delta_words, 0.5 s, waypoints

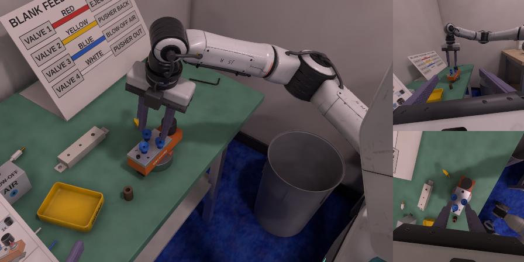R -55 616 553, -12 99 9, 94 14 -31, 43. L -79 558 219, 24 7 97, 97 3 -24, 128. Camera 1602, 5 74 67, 100 -7 0

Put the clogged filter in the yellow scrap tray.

R left 27 down 7 near 53 tipaway 12 ccw 42 tipleft 2 L right 0
